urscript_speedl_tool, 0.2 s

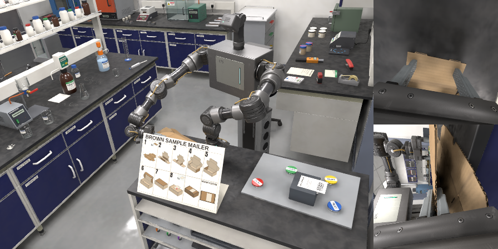R -234 1054 1513, 94 13 -30, -20 96 -21, 7. L 47 1090 1322, 0 100 0, -73 0 -69, 80. Base. Camera 1995, -5 54 84, 100 9 0

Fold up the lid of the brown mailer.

speedl(in_tool([0.001, -0.046, 0.001, -0.16, -0.02, -0.27]), a=5) # right
rq_move(244) # right
speedl(in_tool([0.000, 0.000, 0.000, 0.00, 0.00, 0.00]), a=5) # left
rq_move(69) # left
set_base([0.000, 0.000, 0.00])
